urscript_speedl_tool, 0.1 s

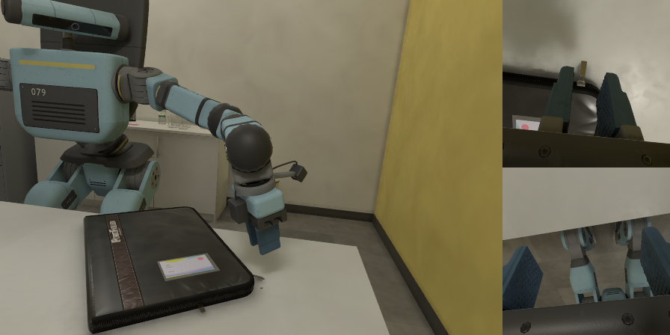R -690 49 702, 0 100 0, -99 0 14, 94. L 42 258 542, 23 97 12, 45 0 -89, 25. Camera 337, 2 23 97, 100 -7 0

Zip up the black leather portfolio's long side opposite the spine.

speedl(in_tool([0.000, 0.001, 0.000, 0.00, 0.00, 0.00]), a=5) # right
rq_move(0) # right
speedl(in_tool([-0.006, 0.003, 0.134, -0.07, -0.56, -0.03]), a=5) # left
rq_move(187) # left
